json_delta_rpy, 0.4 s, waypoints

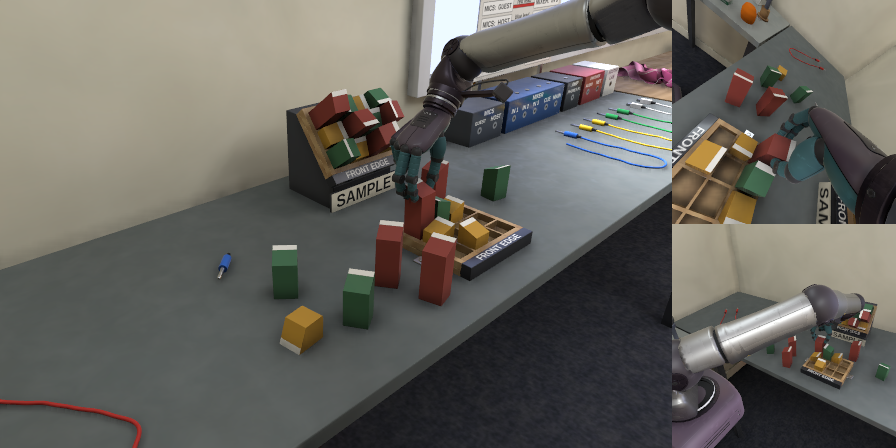R 645 -85 111, -3 3 -100, -1 100 3, 33, tips 15 23 124, 24 71 125, 6 71 125, -10 43 56, -22 42 51. Base. Camera 96 614 502, 65 -60 -46, -67 -74 0

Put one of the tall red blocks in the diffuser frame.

{"arm": {"position": {"x": -1.5, "y": -2.2, "z": -8.3}, "rotation": {"roll": -0.2, "pitch": 0.5, "yaw": 0.0}, "grip": 0.19, "thumb": {"thumb_x": 1.0, "thumb_y": 15.0, "thumb_z": -3.2}, "index": {"index_x": -1.0, "index_y": -8.9, "index_z": -2.0}, "middle": {"middle_x": -0.3, "middle_y": -6.1, "middle_z": -1.8}, "ring": {"ring_x": -0.1, "ring_y": 0.2, "ring_z": -0.1}, "little": {"little_x": 0.7, "little_y": -0.8, "little_z": 0.4}}}
